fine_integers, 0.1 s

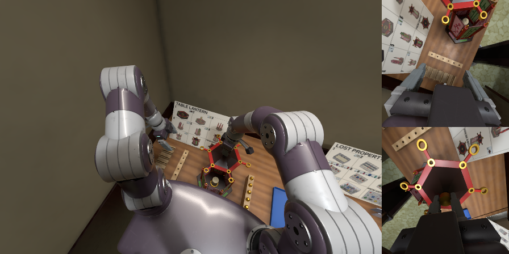R 400 -1 1123, 0 0 -100, 97 -25 0, 27. L 343 280 1133, 8 -35 -93, -98 -21 0, 94. Base. Camera 10 30 1815, 53 23 -81, 39 -92 0
39989,-149,112265,-24861,-19177,31,2726,34302,28021,113252,22425,-18127,4189,9400,0,0,0

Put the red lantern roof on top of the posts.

40118,-112,112315,-24866,-19170,19,0,34414,28046,113201,22421,-18129,4181,9400,-4947,7,-14
